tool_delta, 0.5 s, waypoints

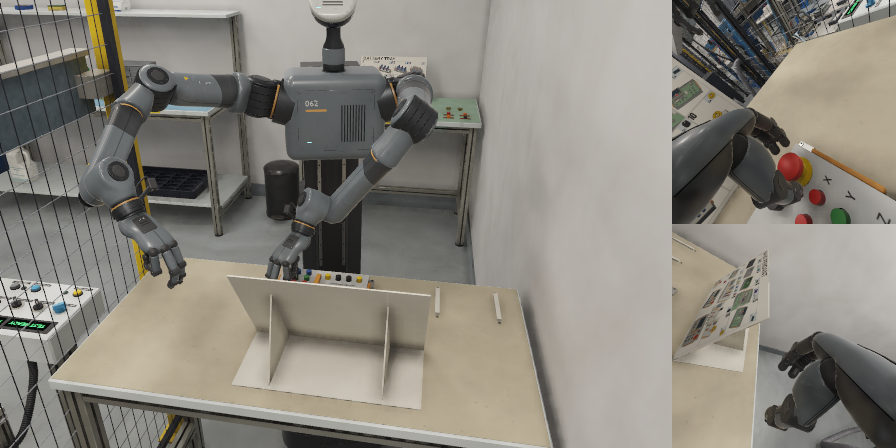R -358 596 942, 0 100 0, 80 0 -60, 51, tips 16 13 124, 27 81 125, 6 81 125, -13 40 66. L -140 788 1213, 0 100 1, 61 0 79, 50, tips 17 -14 123, 27 -80 124, 6 -80 125, -13 -40 66. Camera 863, 0 45 89, 100 0 0

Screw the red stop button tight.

R500500501t500501500i500499500m500500500r500500500 L501500507500500430499t500500500i500500500m500500500r500500500
